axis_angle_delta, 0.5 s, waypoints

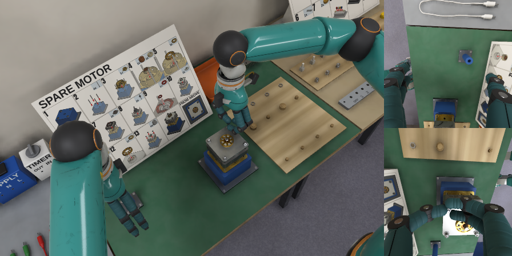R 546 -93 128, -6 8 -99, -99 15 7, 0, tips 0 -10 129, 12 4 128, -12 9 132. L 596 225 172, 0 0 -100, 97 -25 0, 126, tips 0 76 146, 12 -74 147, -12 -74 147. Base. Camera 277 262 778, 44 -36 -82, -75 -65 -11

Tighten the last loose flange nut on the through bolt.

right position: 0.5 0.1 0.0; rotation: 0.06 -0.09 0.99 50.4; gripper: 0.1; thumb: 0.0 0.3 0.0; index: 0.0 0.1 0.2; middle: 0.0 -0.4 -0.1
left position: 0.0 0.0 -0.1; gripper: 12.6; thumb: 0.0 0.0 0.0; index: 0.0 0.0 0.0; middle: 0.0 0.0 0.0
base: 0.0 0.1 0.0
